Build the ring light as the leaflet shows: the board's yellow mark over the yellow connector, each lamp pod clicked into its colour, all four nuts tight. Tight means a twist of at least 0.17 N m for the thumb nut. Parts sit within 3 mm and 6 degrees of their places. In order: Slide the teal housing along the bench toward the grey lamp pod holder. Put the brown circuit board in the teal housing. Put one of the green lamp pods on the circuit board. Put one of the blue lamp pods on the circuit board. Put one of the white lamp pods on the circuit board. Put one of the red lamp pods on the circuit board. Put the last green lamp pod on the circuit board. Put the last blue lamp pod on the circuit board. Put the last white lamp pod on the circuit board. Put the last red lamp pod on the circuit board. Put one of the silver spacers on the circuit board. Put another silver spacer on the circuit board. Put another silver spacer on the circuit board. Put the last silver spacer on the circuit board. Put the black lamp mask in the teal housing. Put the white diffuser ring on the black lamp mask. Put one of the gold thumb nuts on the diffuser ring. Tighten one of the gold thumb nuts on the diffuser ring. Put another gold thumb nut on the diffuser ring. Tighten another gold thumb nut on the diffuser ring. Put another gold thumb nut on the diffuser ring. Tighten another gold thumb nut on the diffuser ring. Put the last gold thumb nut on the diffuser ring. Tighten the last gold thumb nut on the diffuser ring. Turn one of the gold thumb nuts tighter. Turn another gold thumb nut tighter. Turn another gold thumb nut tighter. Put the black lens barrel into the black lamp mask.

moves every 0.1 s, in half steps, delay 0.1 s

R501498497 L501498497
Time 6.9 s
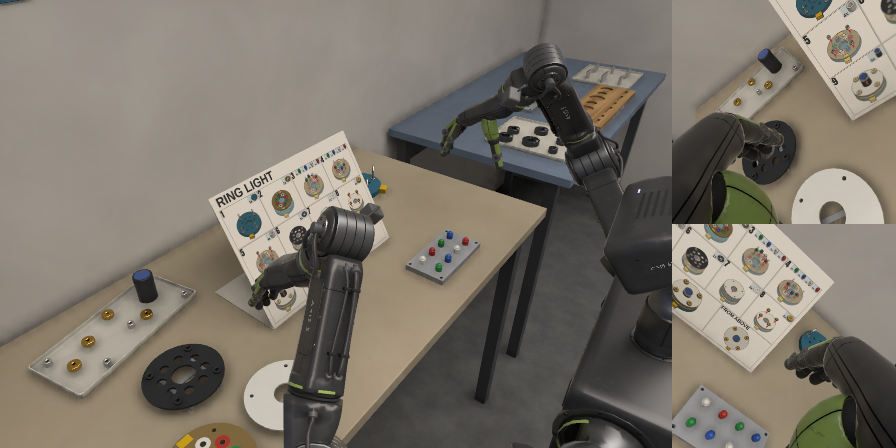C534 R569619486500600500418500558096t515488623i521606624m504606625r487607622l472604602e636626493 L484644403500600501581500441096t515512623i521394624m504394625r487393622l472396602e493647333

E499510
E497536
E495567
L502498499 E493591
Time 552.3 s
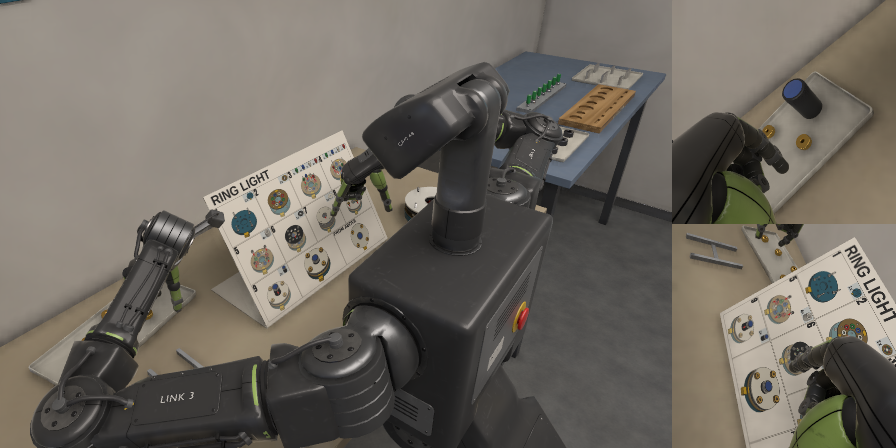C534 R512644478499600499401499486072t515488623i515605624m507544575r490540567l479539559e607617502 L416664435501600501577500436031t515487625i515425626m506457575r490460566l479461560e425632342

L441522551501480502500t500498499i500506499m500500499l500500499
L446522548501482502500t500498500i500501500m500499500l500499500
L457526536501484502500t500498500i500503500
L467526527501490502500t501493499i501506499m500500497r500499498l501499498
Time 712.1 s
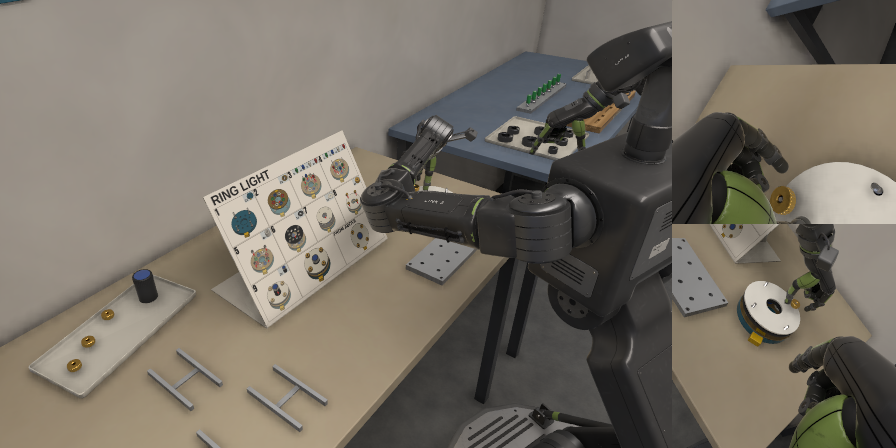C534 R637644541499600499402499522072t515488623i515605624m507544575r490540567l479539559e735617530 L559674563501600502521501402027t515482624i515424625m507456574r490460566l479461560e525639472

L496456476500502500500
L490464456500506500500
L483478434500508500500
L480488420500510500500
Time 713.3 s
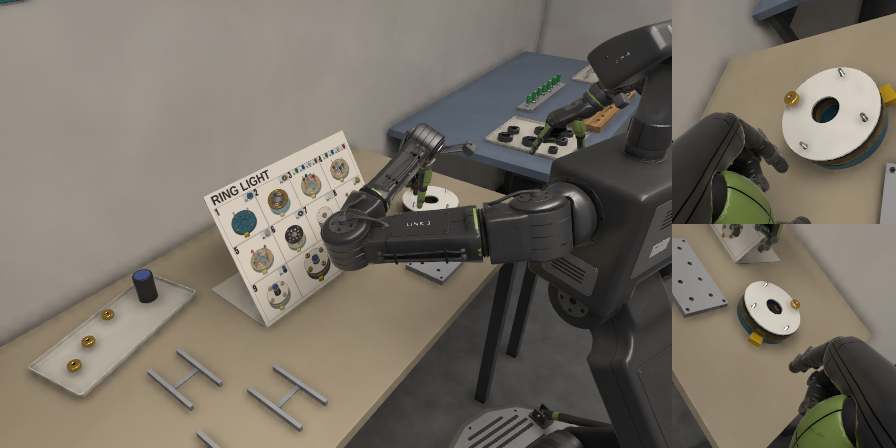C534 R637644541498600499402499522072t515488623i515605624m507544575r490540567l479539559e735616530 L549662518500600501502501400027t515482624i515424625m507456574r490460566l479461560e506634436

L483492427498510499500
L489492440498506499500
L493494460498504499500
L494498477
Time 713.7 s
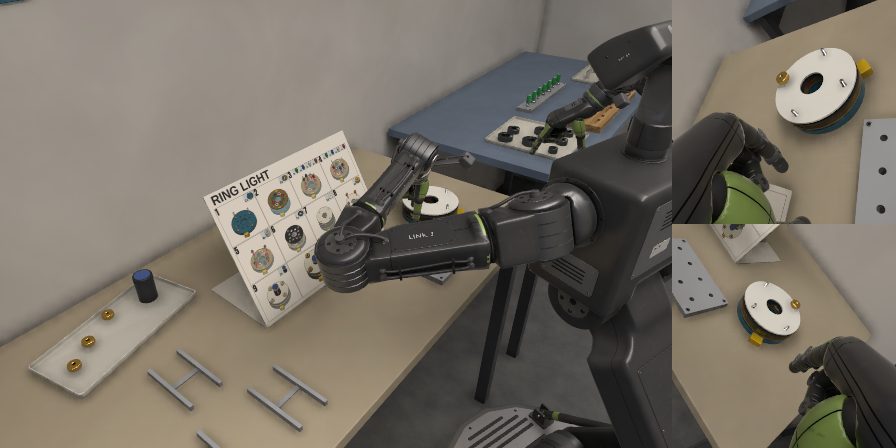C534 R637644541499600499402499522072t515488623i515605624m507544575r490540567l479539559e735616530 L546661504500600501496501400027t515482624i515424625m507456574r490460566l479461560e503631418

L497500491500502500500
hold
hold
hold
hold
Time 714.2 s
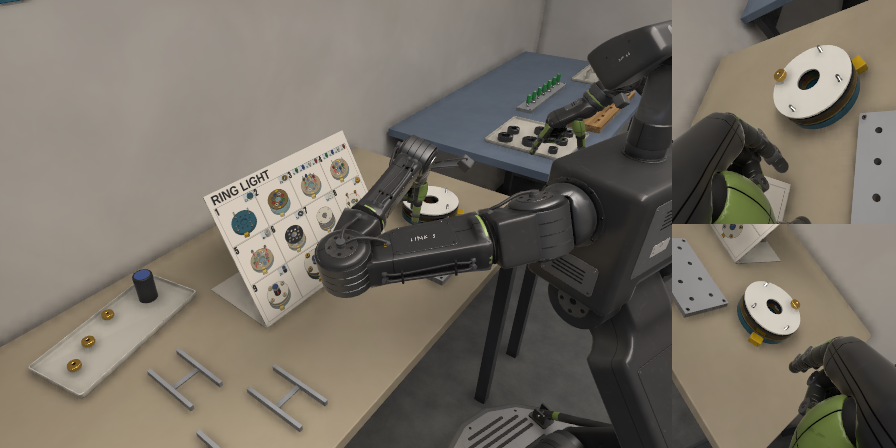C534 R637644541499600499402499522072t515488623i515605624m507544575r490540567l479539559e735616530 L545661502501600501494501400027t515482624i515424625m507456574r490460566l479461560e503630414

L500498500
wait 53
B500506503
B499516507
B498526512
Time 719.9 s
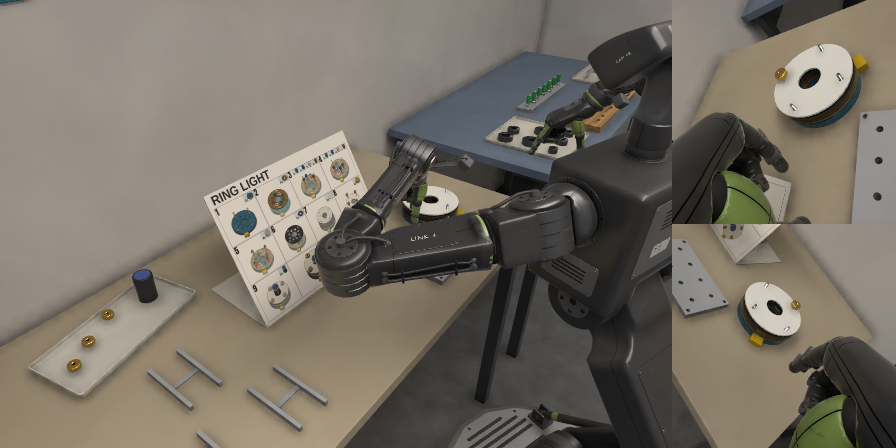C534 R636645541498600499402498521072t515488623i515605624m507544575r490540567l479539559e734616530 L544661501500600500495500400027t515482624i515424625m507456574r490460566l479461560e503630414

B497536516
B496544520
L498498496500500500500 B495551523
B494556526
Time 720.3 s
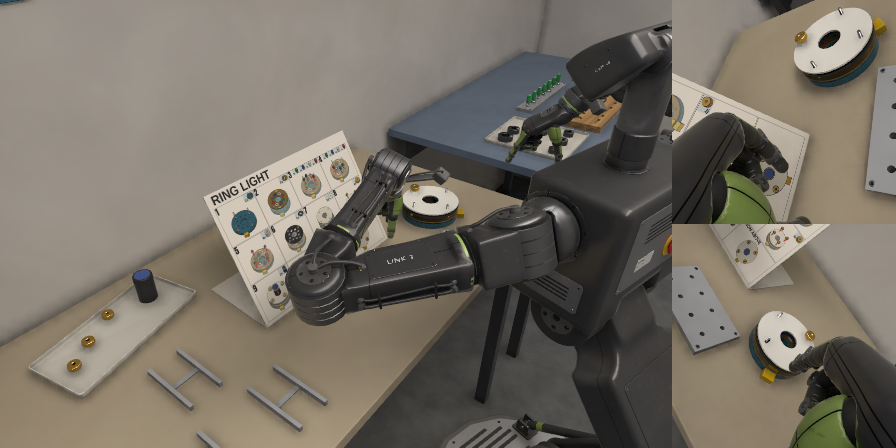C534 R616644529499600499401499516072t515488623i515605624m507544575r490540567l479539559e717616526 L527661485500600500500500400027t515482624i515424625m507456574r490460566l479461560e492630397

B494560528
B493562529
B493562529
B494561528
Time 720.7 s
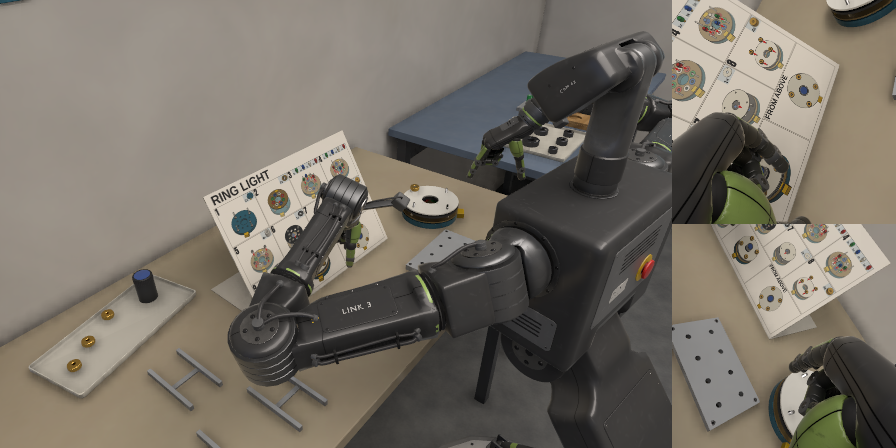C534 R588644511499600499400499507072t515488623i515605624m507544575r490540567l479539559e690616516 L503661459500600500509500400027t515482624i515424625m507456574r490460566l479461560e476630370

B495557526
B495552524
B495545522
B496537518
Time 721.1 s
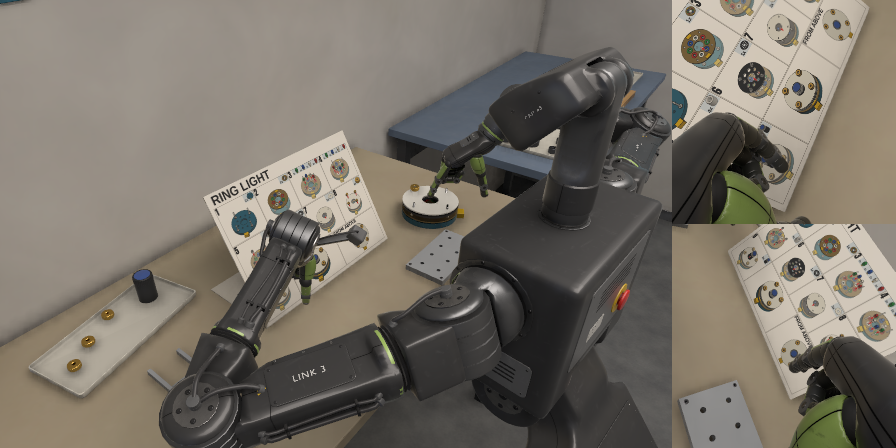C534 R563644491499600499400499499072t515488623i515605624m507544575r490540567l479539559e664616504 L482661433500600501517500401027t515482624i515424625m507456574r490460566l479461560e463630342

B498529513
L506498503 B499519508
B499508504
B503507503
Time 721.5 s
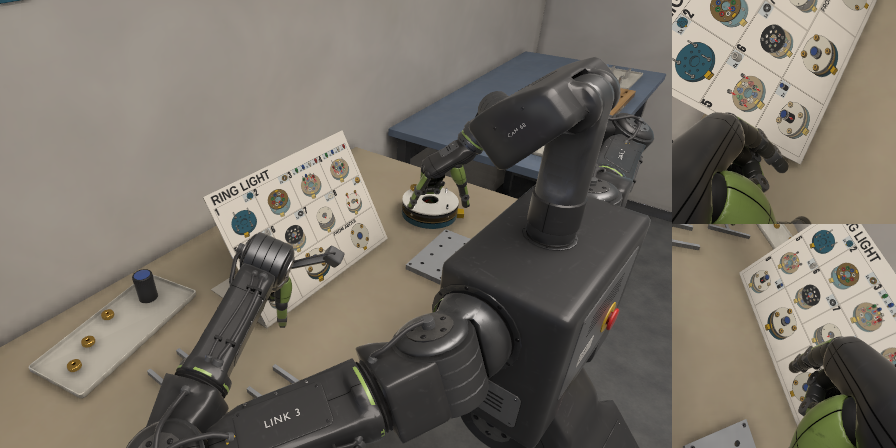C534 R553644481499600499400499496072t515488623i515605624m507544575r490540567l479539559e651616497 L474661420500600501520501402027t515482624i515424625m507456574r490460566l479461560e456630327

B512515507
B520528514
B527538519
B531545521
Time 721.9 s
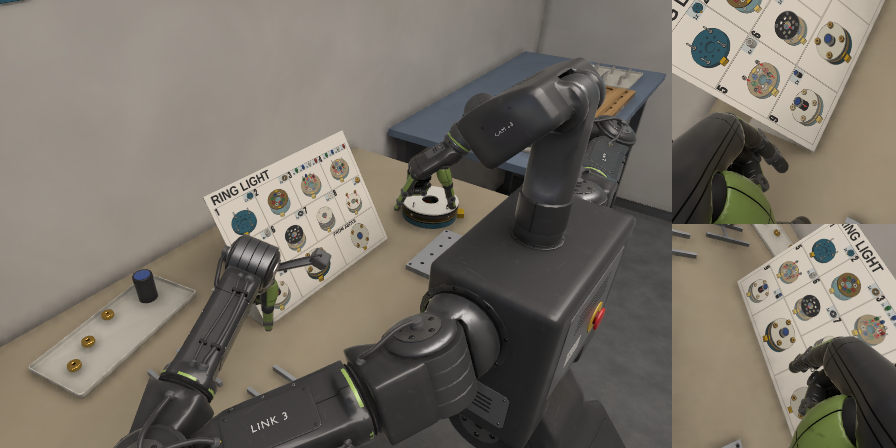C534 R542645480498600499400498493072t515488623i515605624m507544575r490540567l479539559e640616497 L465660416499600500523500403027t515482624i515424625m507456574r490460566l479461560e450630321

B531546521
B528541520
B523533516
B515521511
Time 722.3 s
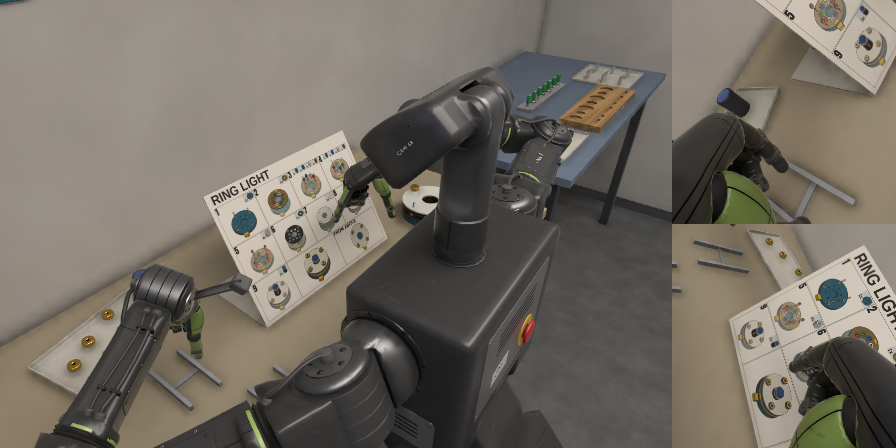C534 R510644471500600499401499486072t515488623i515605624m507544575r490540567l479539559e610616495 L438662403501600501529500404027t515482624i515424625m507456574r490460566l479461560e432630308

B506509504
hold
hold
hold
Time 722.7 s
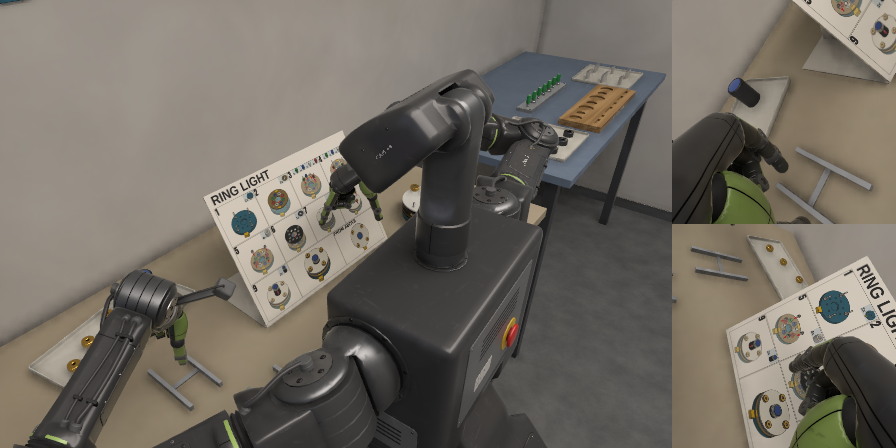C534 R507644469499600499401499485072t515488623i515605624m507544575r490540567l479539559e602616494 L435661400500600500530500405027t515482624i515424625m507456574r490460566l479461560e426630304

hold
hold
hold
hold
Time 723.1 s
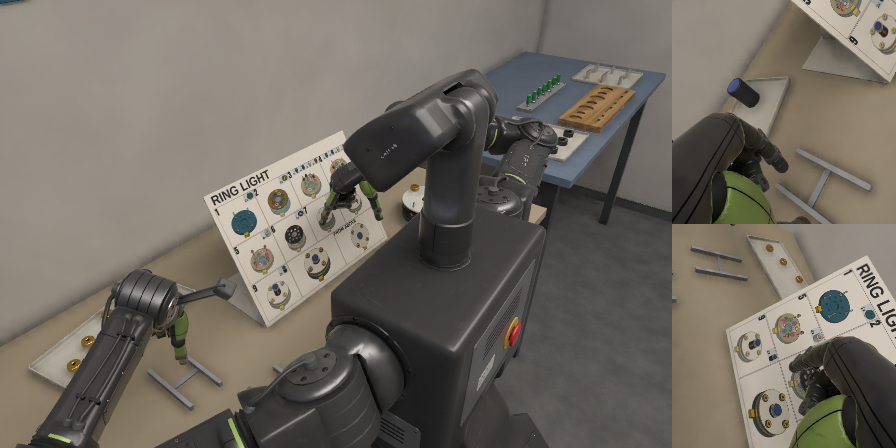C534 R506644469499600499401499485072t515488623i515605624m507544575r490540567l479539559e601616494 L434661400500600500530500405027t515482624i515424625m507456574r490460566l479461560e426630304

hold
hold
hold
hold
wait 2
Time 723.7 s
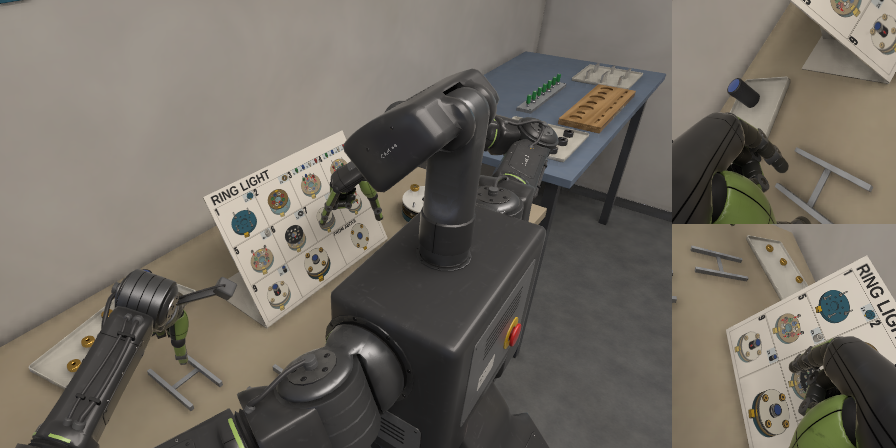C534 R506644469499600499401499485072t515488623i515605624m507544575r490540567l479539559e601616494 L434661401500600500530500405027t515482624i515424625m507456574r490460566l479461560e426630304

L494500502t500499500
L483502507500498500500t500495500i500505500m500500499r500500499l500500499
L468504514500496500500t500497500i500503500m499500500r500500501l501500500
L455504520500496500500t500496500i500504500r500500499l500500499
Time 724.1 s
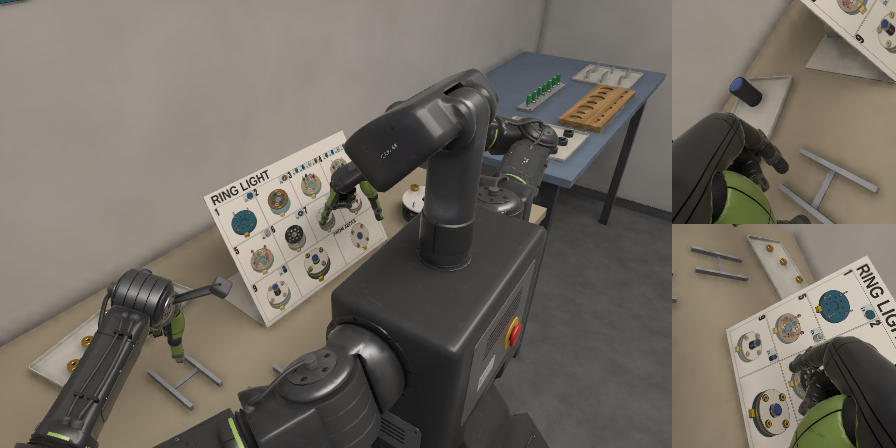C534 R506644469499600499401499485072t515488623i515605624m507544575r490540567l479539559e601616494 L432662402500600500531500405023t515480624i515427625m507456573r490460565l479461559e426631305

L438506531500496500500t500501500i500499500m500500501r500500501l500500501
L426508537501494502500i500499500
L421510538501492502500i500499500
L418510538501492502500
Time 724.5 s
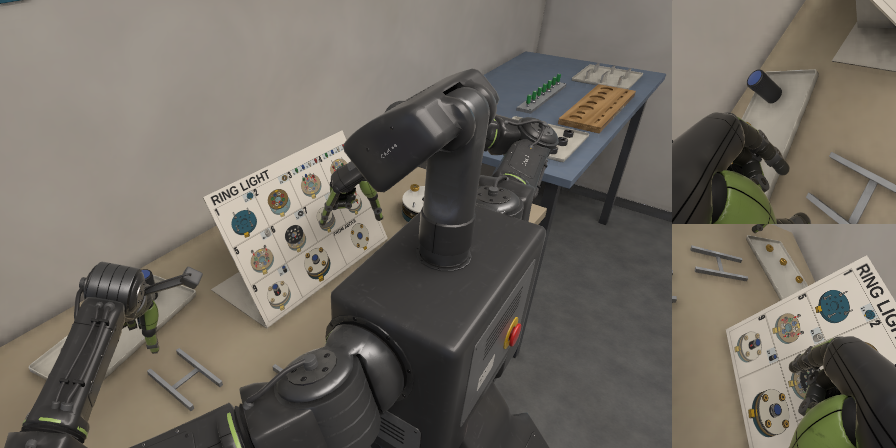C534 R506644470499600499401499485072t515488623i515605624m507544575r490540567l479539559e601616494 L417664409500600500535500406023t515479624i515427625m506456574r490460566l479461560e424633311

L418508538501492502500l500500499
L421506538501494502500
L424506538501494502500
L427508539501492502500e491496552
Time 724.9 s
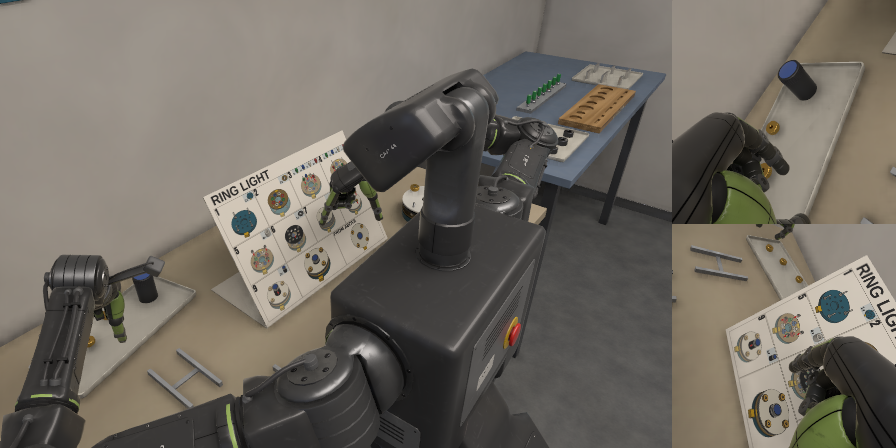C534 R506644470499600499401499485072t515488623i515605624m507544575r490540567l479539559e601616494 L399666418501600500540500408023t515480624i515427625m506456574r490460566l479461559e421635321

L426508537501492502500
L426508534501492502500
L437514529501494502500
L449520522501496502500
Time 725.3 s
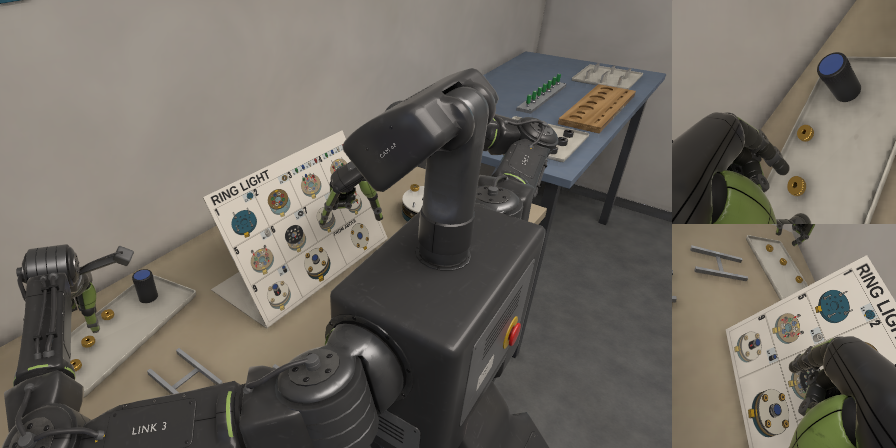C534 R506644470499600499401499485072t515488623i515605624m507544575r490540567l479539559e601616494 L383669427501600500545500411023t515480624i515427625m506456574r490460566l479461559e420634334

L465526516
L474530512
L482536509
L487536509
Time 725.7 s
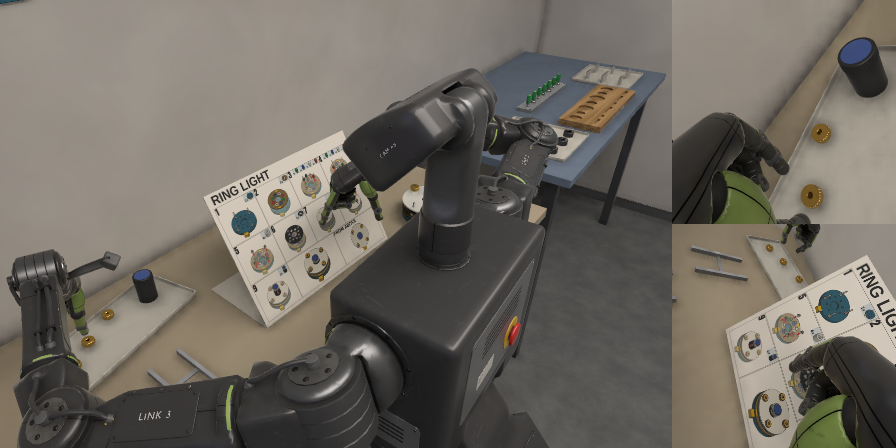C534 R506644470499600499401499485072t515488623i515605624m507544575r490540567l479539559e601616494 L375675431501600500546500411023t515480624i515427625m506456574r490460566l479461559e420636341

L492530506
L495520504
hold
hold
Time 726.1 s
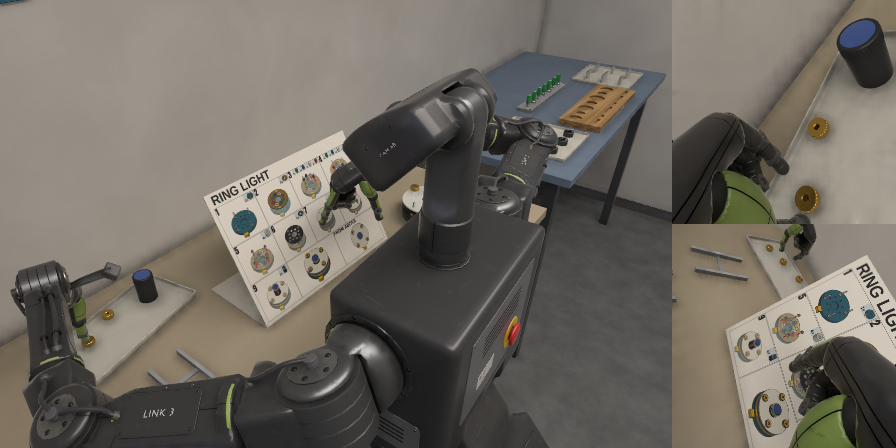C534 R506644470499600499401499485072t515488623i515605624m507544575r490540567l479539559e601616494 L374682432501600500546500411023t515480624i515427625m506456574r490460566l479461559e421638345

hold
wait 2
L500506497
L500514497
L502518499
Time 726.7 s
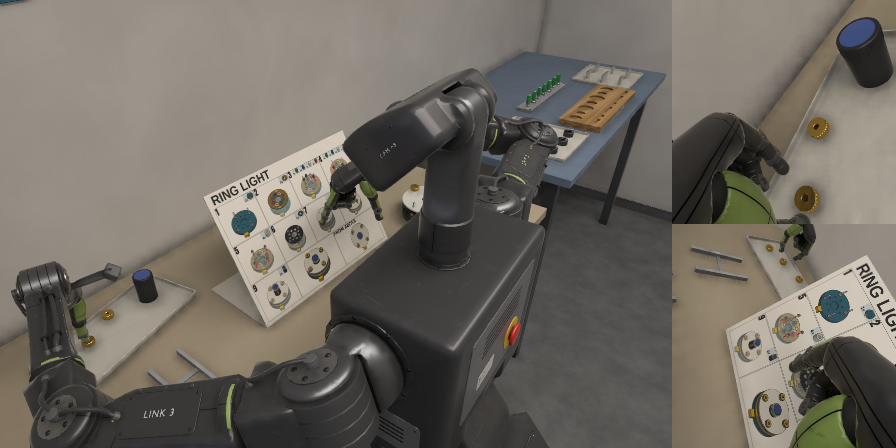C534 R506644470499600499401499485072t515488623i515605624m507544575r490540567l479539559e601616494 L374682432500600501546500411023t515480624i515427625m506456574r490460566l479461559e421639345

L503518500
L502518499
L502518499
L500514497
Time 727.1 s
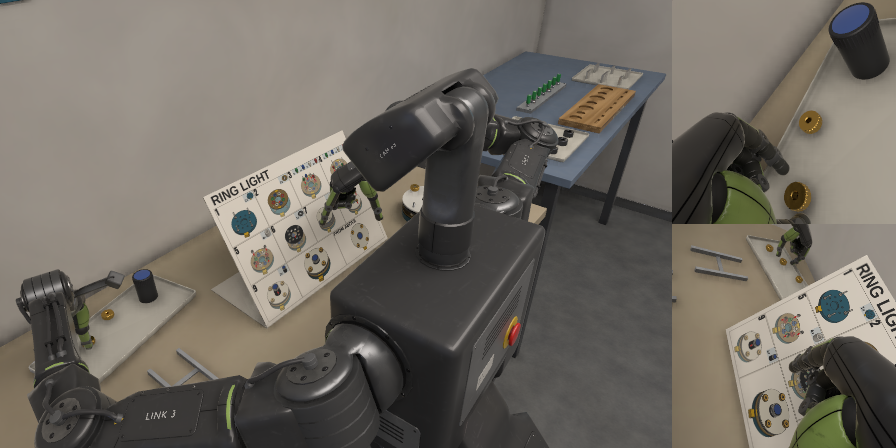C534 R506644470499600499401499485072t515488623i515605624m507544575r490540567l479539559e601616494 L374687432500600501546500411023t515480624i515427625m506456574r490460566l479461559e422641345

L500510497
hold
hold
hold
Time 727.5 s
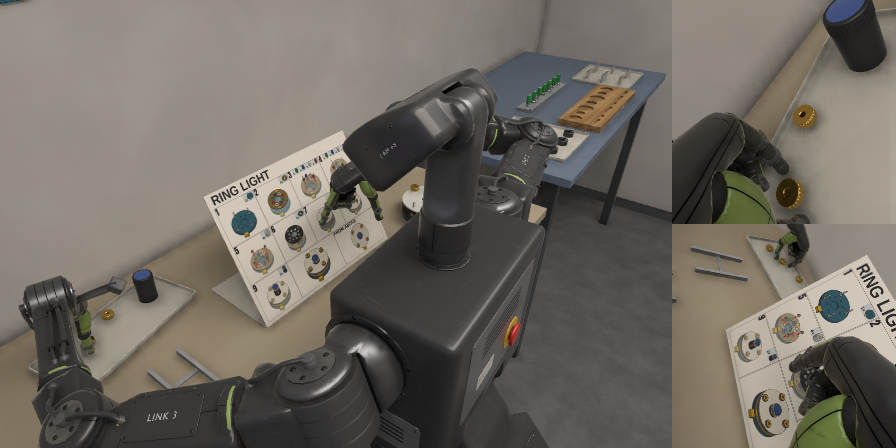C534 R506644470499600499401499485072t515488623i515605624m507544575r490540567l479539559e601616494 L374689432500600501546500411023t515480624i515427625m506456574r490460566l479461559e422642345

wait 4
Lt500496500i500505500
L500498497
Lt500496500i500505500
Lt500497500i500505500
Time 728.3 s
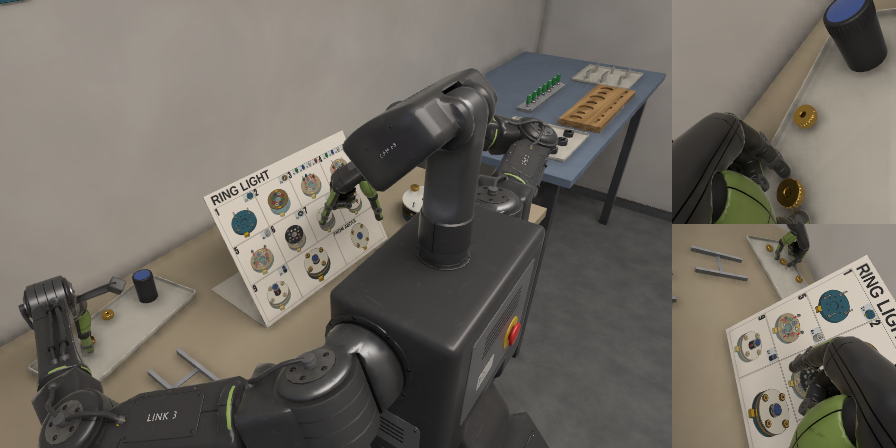C534 R506644470499600499401499485072t515488623i515605624m507544575r490540567l479539559e601616494 L374689432500600501546500411018t515476624i515431625m506456574r490460566l479461559e422642345

Lt500497500i500505500
Lt500497500i500505500
Lt500496500i500505500
Li500505500
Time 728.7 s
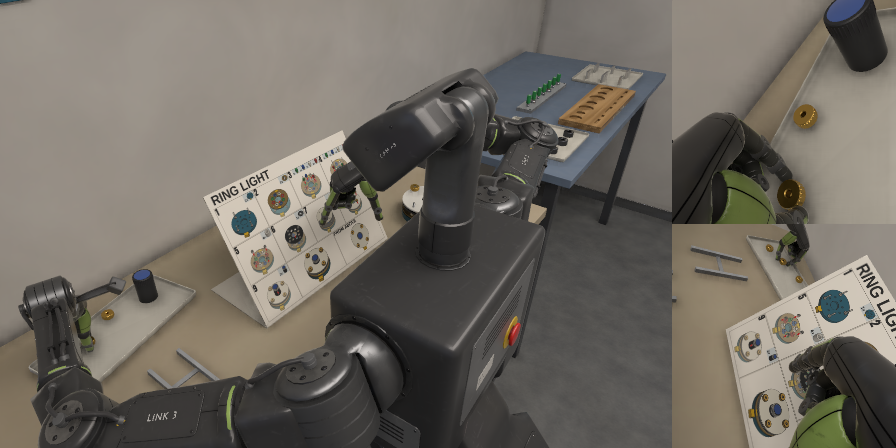C534 R506644470499600499401499485072t515488623i515605624m507544575r490540567l479539559e601616494 L374689432500600501546500411013t515473624i515436626m506456574r490460566l479461559e422642345

Lt500499500i500503499
L500498497t500495499i501507498m500500498r500500498l500500499
Lt500493498i501507497m500500497r500500497l501500497
Lt500492498i501508498m500500497r500500497
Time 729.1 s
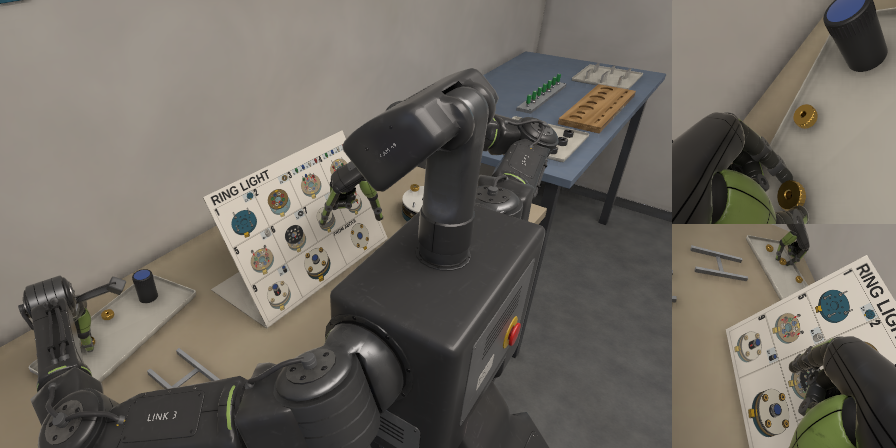C534 R506644470499600499401499485072t515488623i515605624m507544575r490540567l479539559e601616494 L374689432500600501546500411011t515473624i515437625m507456573r490460565l479461559e422642345

Lt500492498m500500497r500500497l501500497
Lm500500497r500500497
Lm500500497r500500497l500500498
hold
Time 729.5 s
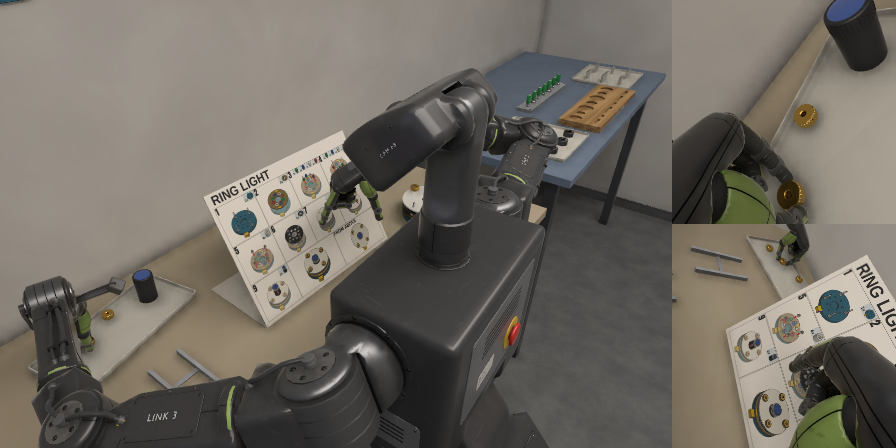C534 R506644470499600499401499485072t515488623i515605624m507544575r490540567l479539559e601616494 L374689432500600501546500411011t515472624i515438625m507456569r490460562l479461555e422642345

Lm500500497r500499497l500499498
hold
hold
Lm500500498r500499499l500499499
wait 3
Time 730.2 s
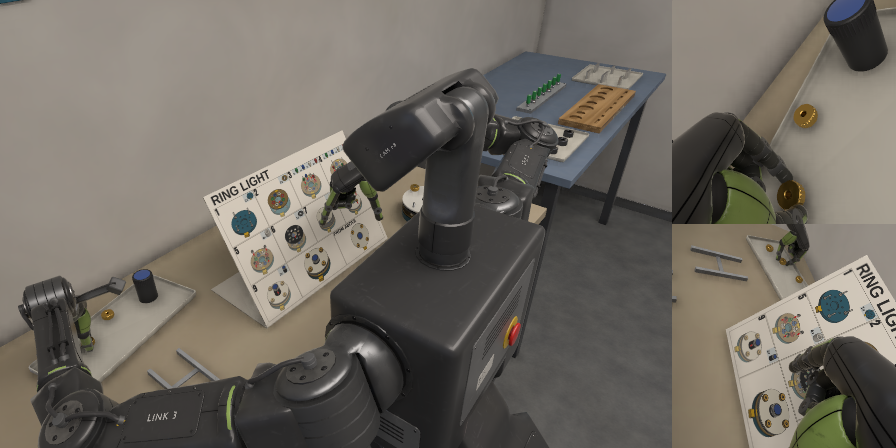C534 R506644470499600499401499485072t515488623i515605624m507544575r490540567l479539559e601616494 L373689432500600501546500411011t515472624i515438626m507456565r490459558l479459552e422642345

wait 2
L500496497
L500490497
L500486497
L502482499
L503480498
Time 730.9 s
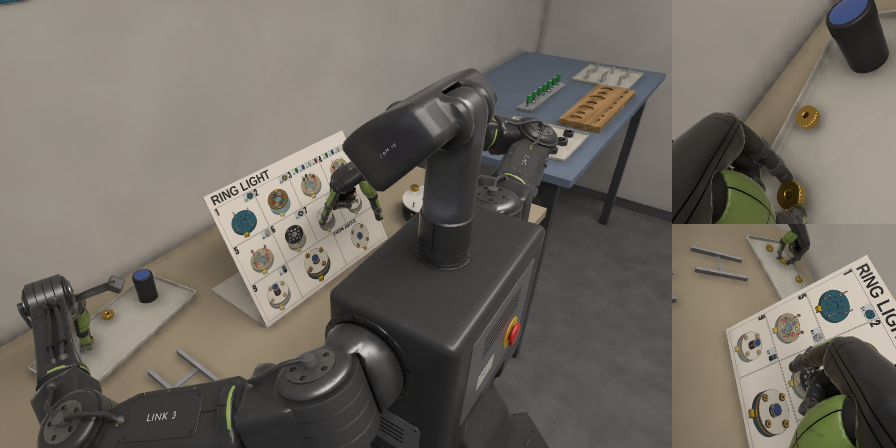C534 R506644470499600499401499485072t515488623i515605624m507544575r490540567l479539559e601616494 L373688432500600501546500411011t515472624i515438626m507456565r490459558l479459552e422642345

L502480496
L502480496
L507478490
L514474482e495486476
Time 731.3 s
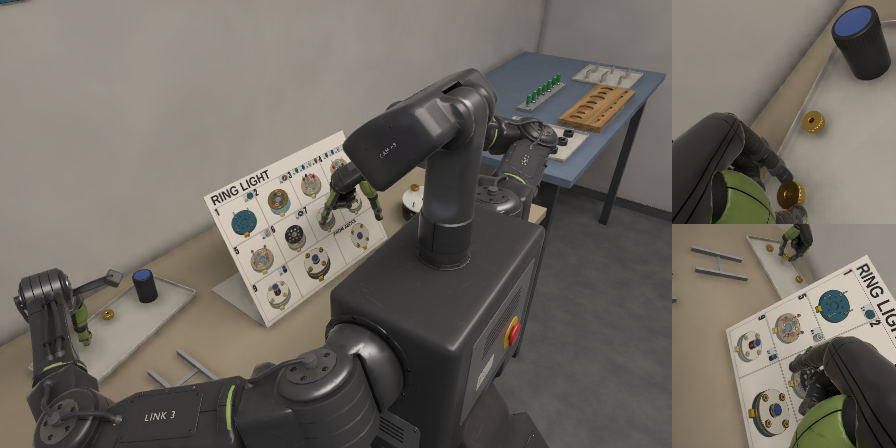C534 R506644470499600499401499485072t515488623i515605624m507544575r490540567l479539559e601616494 L374684432500600501546501411011t515472624i515438626m507456565r490459558l479459552e422640344

L523466473
L532458466
L543464461500504500500
L552472462500508500500
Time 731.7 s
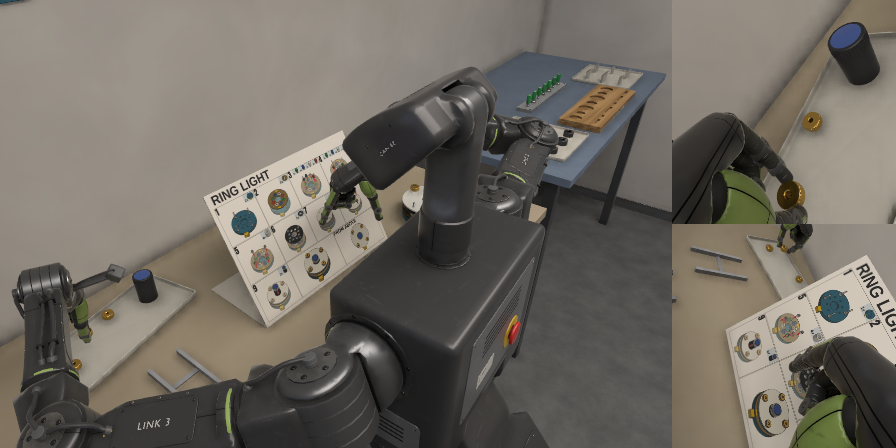C534 R506644470499600499401499485072t515488623i515605624m507544575r490540567l479539559e601616494 L378677426500600501546501411011t515472624i515438626m507456565r490459558l479459552e421637336

L564482463499512498500
L574490463499516498500
L580496464499518498500
L582498467500518497500
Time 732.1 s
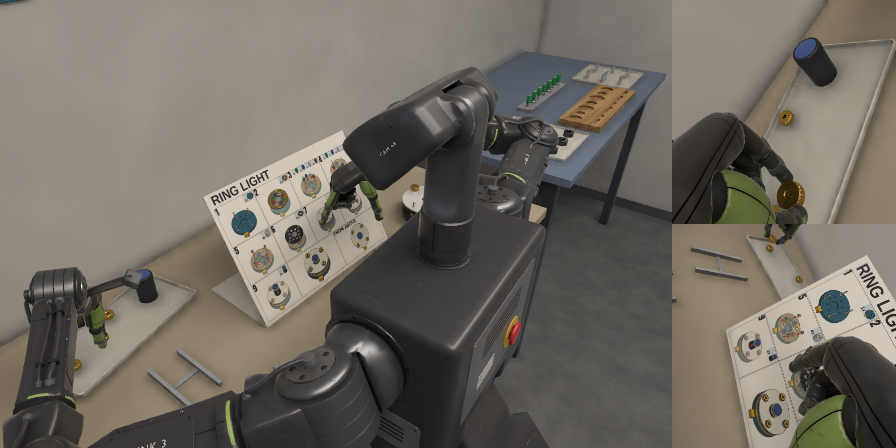C534 R506644470499600499401499485072t515488623i515605624m507544575r490540567l479539559e601616494 L392673418499600500538501408011t515472624i515438626m507456565r490459558l479459552e422637324

L581496468502518499500e509494451
L577496466500518500500
L577496463499518498500
L579496462499518498500
